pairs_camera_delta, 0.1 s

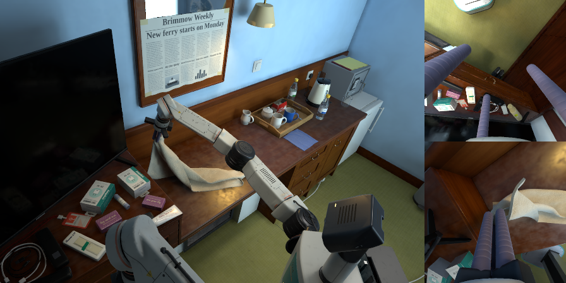R -284 -15 1420, -34 59 73, 54 -51 67, 9. L -167 376 669, -9 78 62, -7 62 -78, 116. Camera 1205, 9 -78 -62

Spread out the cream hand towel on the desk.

R: position x=+0 y=+0 z=+0 rotation rx=-0.1 ry=+0.0 rz=+0.0 grip=-4 | L: position x=+0 y=+0 z=+0
